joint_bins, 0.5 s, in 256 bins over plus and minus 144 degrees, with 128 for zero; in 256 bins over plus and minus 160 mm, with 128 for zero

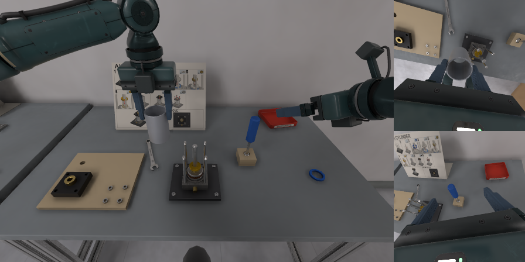R joints 98 80 -84 130 69 -54 -141, 483 -257 279, 77 28 -57, 34 -94 0, 110. L joints 107 27 -87 88 104 -101 -118, 477 102 266, 0 0 -100, -1 -100 0, 55. Torso joints 355. Base. Head 0 38. Camera 116 0 495, 79 0 -62, 0 -100 0

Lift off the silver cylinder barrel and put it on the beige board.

128 128 128 128 128 128 128 255 124 140 125 129 123 131 116 105 128 128 128 128 128 128
